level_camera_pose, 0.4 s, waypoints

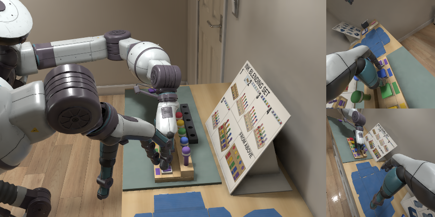R -75 472 596, 0 100 0, 74 0 68, 119, tips 21 -14 152, 30 130 154, 6 130 155. L -13 705 994, 0 100 -2, -10 2 99, 20, tips 21 -29 153, 23 -85 154, 9 -55 79. Base. Camera 763, -1 48 88, 100 3 0
R481618399500600500574500568119t500500500i500500500m500500500 L497676499500600498490502599020t500500500i500500500m500500500 B500500500

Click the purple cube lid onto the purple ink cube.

L495669513501600498488502599021t500501500i500499500m500502510
